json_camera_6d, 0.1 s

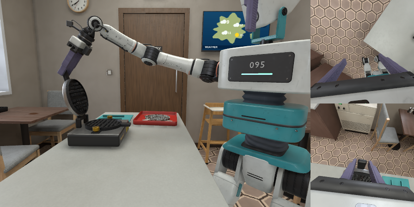R -415 -143 784, -58 80 13, 1 -15 99, 46. L 223 -138 264, -1 99 15, -67 -12 73, 128. Base. Camera 290, 1 -99 -15
{"right": {"position": [-0.415, -0.143, 0.784], "rotation": [-0.815, -0.573, -0.085, 0.006, -0.154, 0.988], "gripper": 0.046}, "left": {"position": [0.223, -0.138, 0.264], "rotation": [-0.740, 0.096, -0.666, -0.672, -0.118, 0.731], "gripper": 0.128}, "base": [0.000, 0.000, 0.000]}

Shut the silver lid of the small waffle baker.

{"right": {"position": [-0.415, -0.143, 0.784], "rotation": [-0.815, -0.573, -0.085, 0.006, -0.154, 0.988], "gripper": 0.045}, "left": {"position": [0.223, -0.138, 0.264], "rotation": [-0.740, 0.096, -0.666, -0.672, -0.118, 0.731], "gripper": 0.128}, "base": [0.000, 0.000, 0.000]}
